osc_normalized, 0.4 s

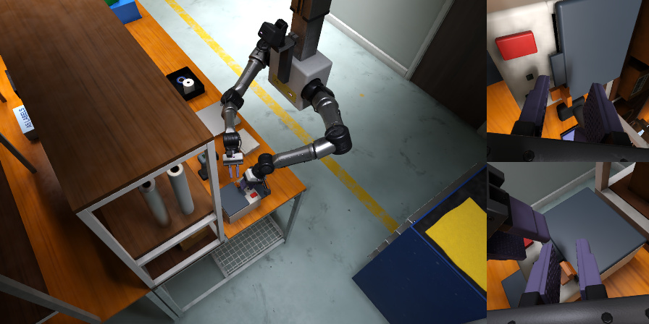R 629 301 178, 42 78 -47, 88 -47 1, 20. L 606 370 156, 49 -14 -86, 82 -24 51, 38. Base. Camera 1070 987 1566, -32 -44 -84, -82 57 1

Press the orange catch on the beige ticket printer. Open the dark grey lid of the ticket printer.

[-0.021, 0.060, -0.187, 0.011, 0.007, 0.000, 0.57, 0.049, -0.012, -0.183, 0.000, 0.000, 0.000, 0.20, 0.000, 0.000, 0.000]
